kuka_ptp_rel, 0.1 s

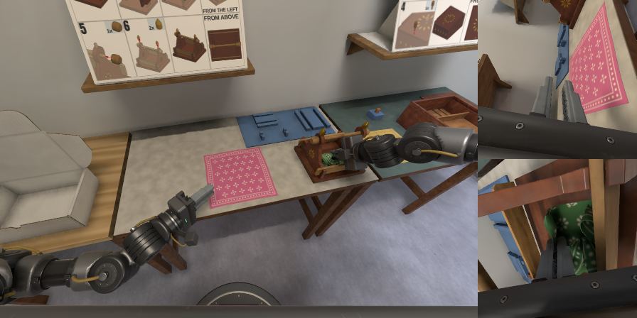R joints 91 58 -119 105 -25 -25 21, 612 -364 53, 63 15 -76, -74 -17 -65, 3. L joints 25 46 -88 133 42 -24 -69, 423 89 98, 76 -65 -11, -8 7 -99, 16. Torso joints 706. Base. Head 0 50. Camera 127 0 598, 64 0 -77, 0 -100 0

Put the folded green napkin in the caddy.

R: PTP_REL {A1 -0.21, A2 0.06, A3 0.18, A4 -0.15, A5 0.71, A6 -0.06, A7 -0.42}
R: GRIP(4.2)
